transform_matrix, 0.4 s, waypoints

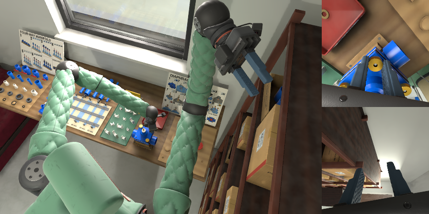R 423 -305 1091, -63 -76 -13, 4 -19 98, 40. L 661 107 115, 0 0 -100, -79 -62 0, 23. Base. Camera 46 -250 1482, 49 23 -84, 44 -90 1
right matrix: 0.774 0.036 -0.633 0.423 -0.616 -0.195 -0.764 -0.305 -0.151 0.980 -0.128 1.091; gripper: 0.040
left matrix: 0.616 -0.788 0.001 0.661 -0.788 -0.616 -0.004 0.107 0.004 0.001 -1.000 0.115; gripper: 0.023
base: 0.000 0.000 0.000

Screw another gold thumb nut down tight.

right matrix: 0.774 0.036 -0.633 0.423 -0.615 -0.195 -0.764 -0.306 -0.151 0.980 -0.128 1.091
left matrix: 0.643 -0.765 0.002 0.661 -0.765 -0.643 -0.003 0.107 0.004 0.000 -1.000 0.113; gripper: 0.038
